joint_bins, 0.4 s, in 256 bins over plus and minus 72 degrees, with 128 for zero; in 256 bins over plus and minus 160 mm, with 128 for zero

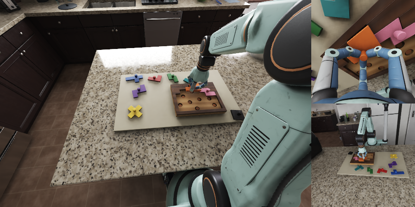R joints 9 12 105 2 53 150, 436 -68 69, 0 0 -100, -94 -34 0, 12, tips 0 -14 132, 13 8 132, -10 6 131. Torso joints 235. Base. Camera 44 202 554, 54 -6 -84, -11 -99 0

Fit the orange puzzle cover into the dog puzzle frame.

127 129 130 128 126 127 0 128 128 128 128 128 128 128 128 128 128 128 128 128
